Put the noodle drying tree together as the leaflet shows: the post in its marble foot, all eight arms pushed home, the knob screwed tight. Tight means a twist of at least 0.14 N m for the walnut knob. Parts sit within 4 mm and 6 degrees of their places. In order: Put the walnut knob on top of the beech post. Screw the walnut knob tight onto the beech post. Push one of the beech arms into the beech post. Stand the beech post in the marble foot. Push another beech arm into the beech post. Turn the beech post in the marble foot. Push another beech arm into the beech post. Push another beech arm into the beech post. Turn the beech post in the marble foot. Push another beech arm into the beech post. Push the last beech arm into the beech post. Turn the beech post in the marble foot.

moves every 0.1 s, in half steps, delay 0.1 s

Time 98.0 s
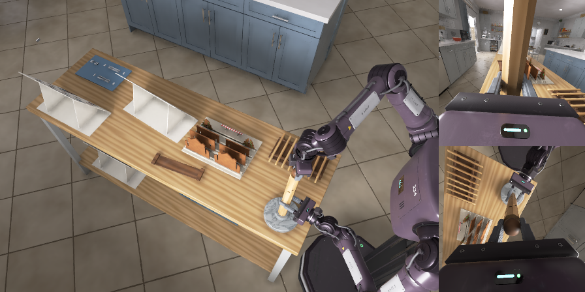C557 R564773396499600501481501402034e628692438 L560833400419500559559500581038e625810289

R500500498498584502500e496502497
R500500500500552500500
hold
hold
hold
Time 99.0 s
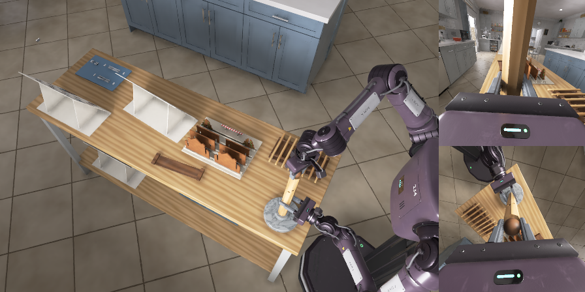C557 R564773396499600501409499459034e628692438 L560833400419500559559500581038e625810289

R500500500500570502500e499500496
R500500500500542502500
R502500500500514502500
hold
hold
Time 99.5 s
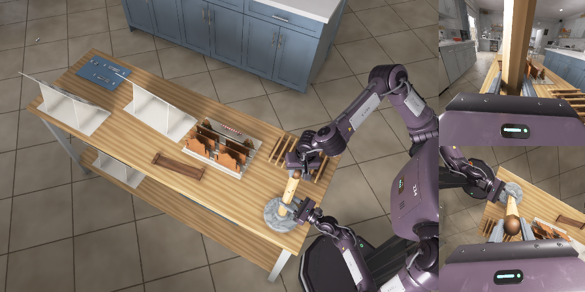C557 R564773396499600501400499499034e628692437 L560833400419500559559500581038e625810289

R500500502500532500500e496502497
R500500502500564502500e499502496
R500500502500574502500
R500498500500574502500e496502497
R498498500498576502500e498498498
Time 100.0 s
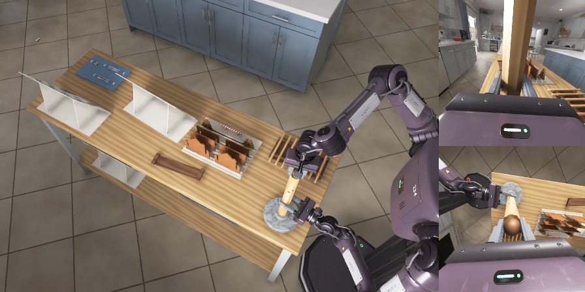C557 R564773396499600502410498543034e627692437 L560833400419500559559500581038e625810289

R500500500500570502500e501498496
R500500500500542502500
R502500500500514500500
hold
hold
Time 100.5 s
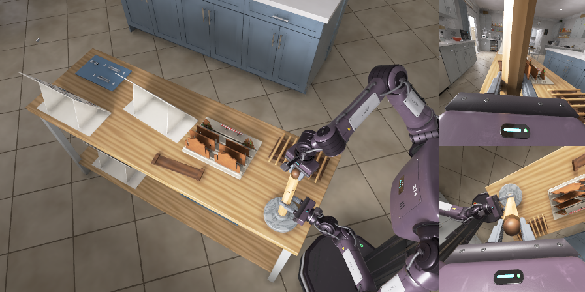C557 R564773396499600502435498576034e628692437 L560833400419500559559499581038e625810289

R500498500500532502500e496502499
R500498500500564502500e499500496
R500500502498574502500
R502500502498574502500e496504499
R500500502498576500500e499498496
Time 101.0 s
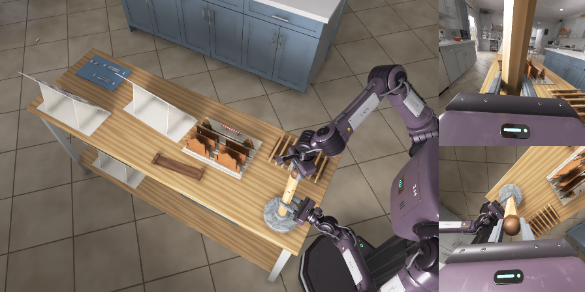C557 R563773396499600502475498597034e627692437 L560833400419500559559499581038e625810289

R500500500500570500500
R500500500500542502500
R500500500498514502500
hold
hold
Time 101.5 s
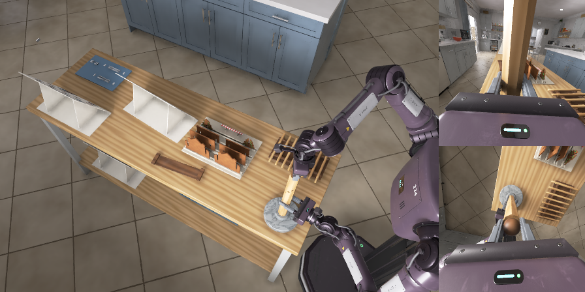C557 R563773397499600502516498599034e626693438 L560833400419500559559499581038e625809289

R502500500500500500516
hold
hold
hold
hold
hold
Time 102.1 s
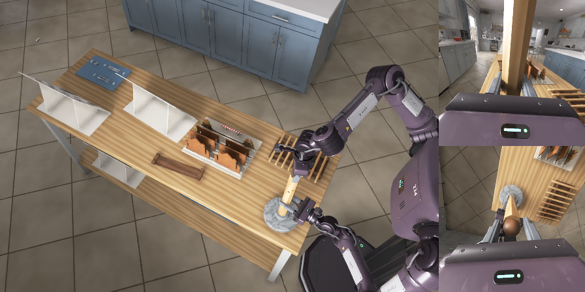C557 R563773397499600502516498599050e626693438 L560833400419500559559500581038e625809289

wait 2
R502498498500474500500
R502498498500446500500
R502500498500422498500e511484484
R502500498500404498500
R504498501502398498500
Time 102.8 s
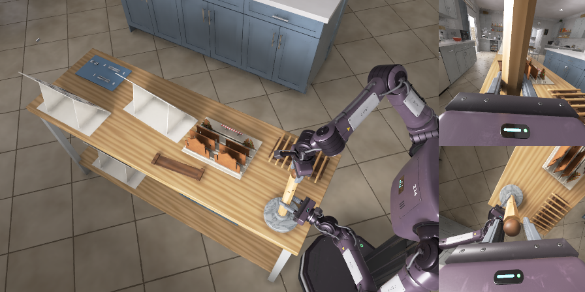C557 R563773396499600501470498595050e629690435 L560833400419500559559500581038e625809289

R504498501502396500500e518480481
R502498500500396500500
R504498501500396498500
R504498501500394498500
R502498500500394498500
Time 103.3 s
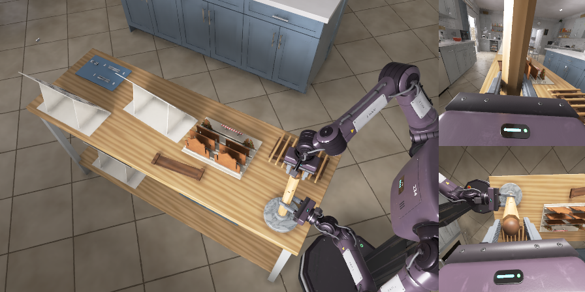C557 R564773396499600501403499525050e634685431 L560833400419500559559500581038e625810289

R504498501502396498500e504494491
R504500501502396498500e498500498
R504500503500396498500e498502502
R504500503500394498500e500502500
R502500500500394500500e500502500
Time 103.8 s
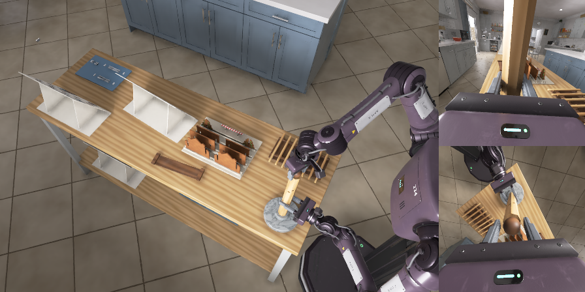C557 R564773396500600502428501431050e635684430 L560833400419500559559500581038e625810289

R502500498500396500500e498500498
R502498500500396498500e496500497
R502498500502394498500e494504499
R502500500502394498500e496504499
R502500500500396498500
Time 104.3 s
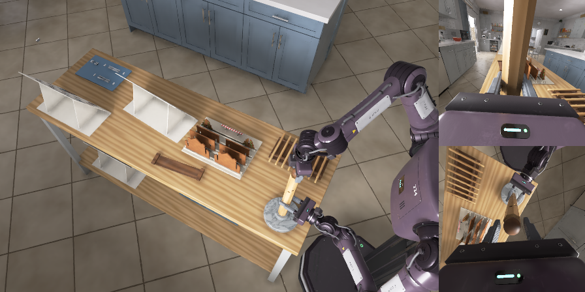C557 R564773396499600502521502402050e635684430 L560833400419500559559500581038e625810289

R502498502500396498500e500500498
R500498502500396498500e496504501
R500500502500394498500e496504499
R500498500500394498500e496502499
R502498500500396498500e498502500
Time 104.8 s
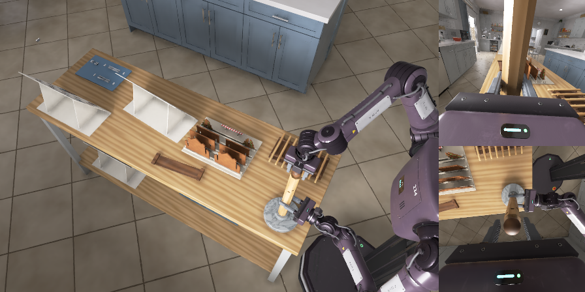C557 R564773397499600502594501466050e635683429 L560833400419500559559500581038e625810289

R502498500500398500500e496502499
R500498500500404500500e499500496
R500498500502414498500
R502500500502434498500
R502500498500454500500
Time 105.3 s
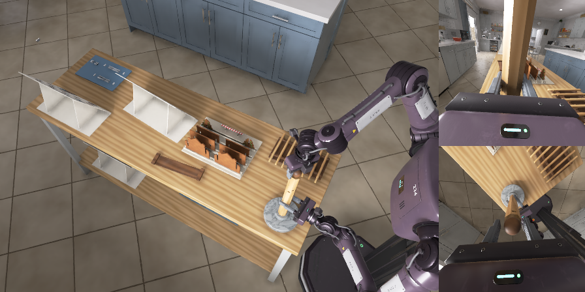C557 R564772397499600502585500552050e637682427 L560833400419500559559500581038e625810289

R502498500500476500500
R502498502500492500500
hold
R502500500
R502500500500500500493
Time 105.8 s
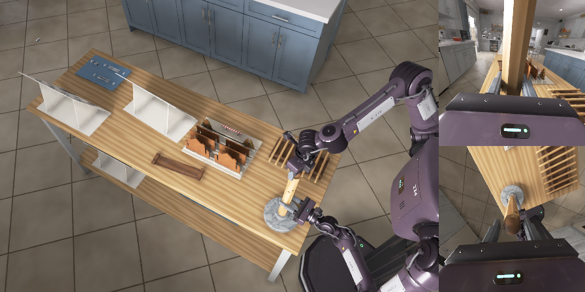C557 R564772397499600502576500566050e638681427 L560833400419500559559500581038e625810289

hold
R502500500
R502500500500500500504
hold
R502500500500500500493
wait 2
R502498500500500500504
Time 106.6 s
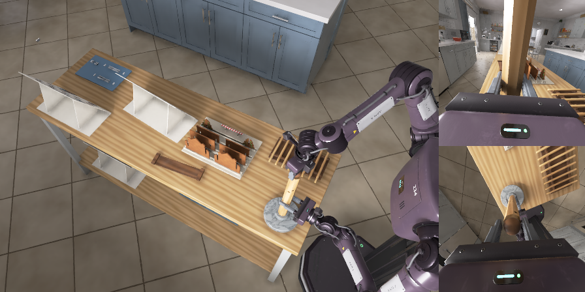C557 R564772397499600502575500566044e637681427 L560833400419500559559500581038e625810289

hold
R502498500500500500493
hold
R502500500500500500493
hold
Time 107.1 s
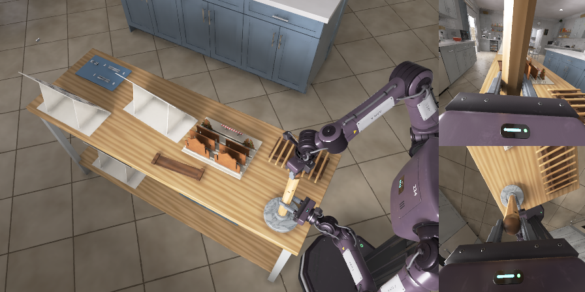C557 R564772397499600502575499566038e637681427 L560833400419500559559500581038e625810289

R502500500500500500493
hold
hold
R502500500500500500493
R502500500500500500504
hold
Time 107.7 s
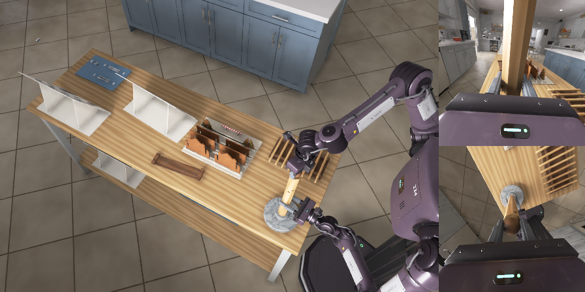C557 R564772397499600502576499566034e637681427 L560833400419500559559499581038e625810289

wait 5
R500500500500518500500
R500500500500540502500
R502500500500556502500
R502500500498570502500
R502500500498576502500
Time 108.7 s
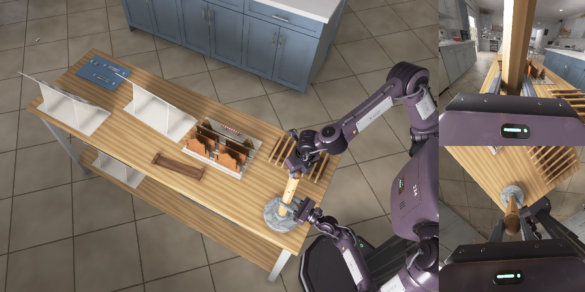C557 R564772397499600502596500530034e635683429 L560833400419500559559499581038e625810289

R502500500500576502500
R504500501499574504500
R504500501499574504500
R502500502500570502500
R500500502500562502500
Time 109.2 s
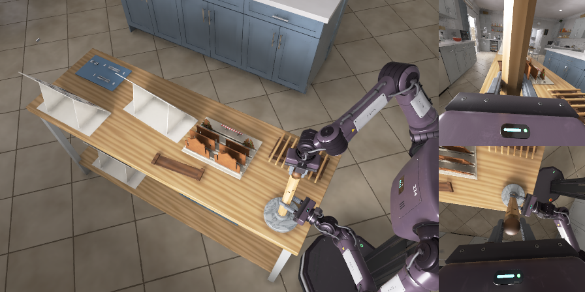C557 R564772397499600502592501460034e632687434 L560833400419500559559500581038e625810289

R500500500500548502500
R502500500500532502500
R502500500500518502500
hold
hold
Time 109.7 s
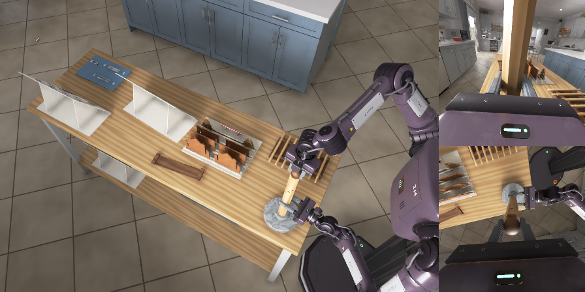C557 R564772397499600501577502436034e630689436 L560833400419500559559500581038e625810289

R502500500502516500500
R502500498500538500500
R502500498500556502500
R502500500500568502500
R502500500500574502500e491510502
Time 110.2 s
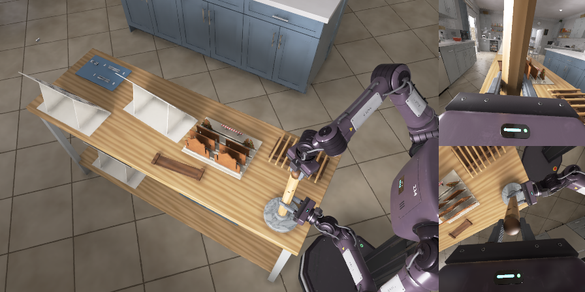C557 R564772396499600502546502411034e628691437 L560833400419500559559500581038e625810289

R502500498500576502500e494506499
R502500498498576500500e499500496
R502500498498574502500
R502500498500570502500e498502500
R502500498498562500500e501498494
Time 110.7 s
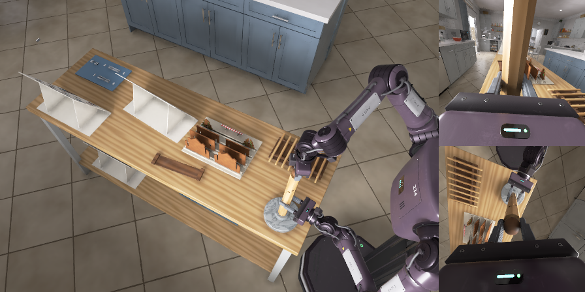C557 R564772396499600502476502403034e628691437 L560833400419500559559500581038e625810289

R502500498498548500500
R502500500500534502500
R502500500500518502500
hold
hold
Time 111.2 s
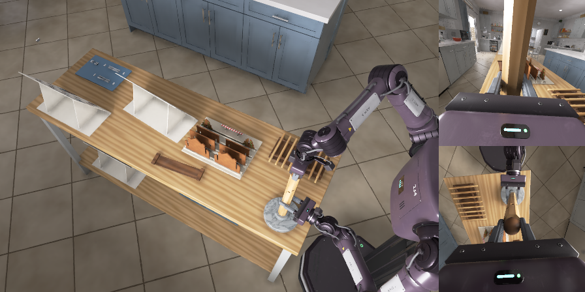C557 R564773396499600502451501413034e628692437 L560833400419500559559500581038e625810289

R500500500500518500500e503496495
R500500500498538502500
R502500500500556502500e495506503
R502500500500568502500e498500498
R500500500500574502500
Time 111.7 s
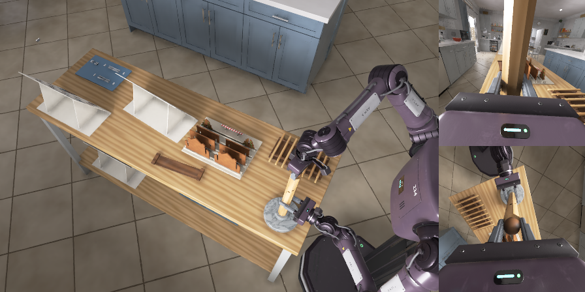C557 R564773396499600502421501439034e628691437 L560833400419500559559500581038e625809289

R500500500500576502500e498500498
R498500500500578502500e501500496
R498500500500576502500e501500496
R500498500500570502500
R500498500500564502500e498502498
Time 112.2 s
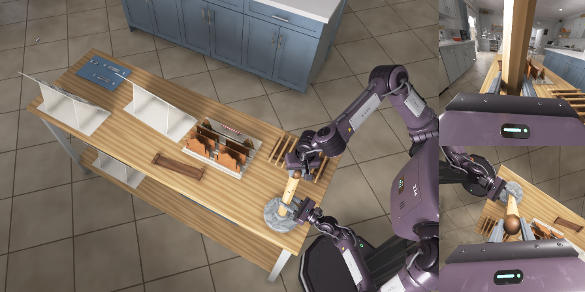C557 R564773396499600502400499505034e627692436 L560833400419500559559500581038e625809289

R500500500500550502500e503496495
R502500500500536502500
R502500500500520500500
hold
R502500500500502500500
